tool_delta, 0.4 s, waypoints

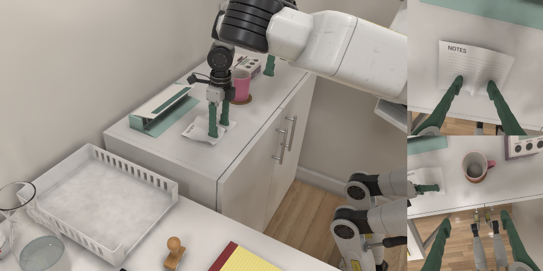R 239 486 1040, 0 100 0, 52 0 85, 124. L 51 652 923, 0 100 0, 50 0 87, 62. Camera 1469, 0 60 80, 100 0 0

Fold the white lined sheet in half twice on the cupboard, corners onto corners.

R500500500 L499502504500500500487
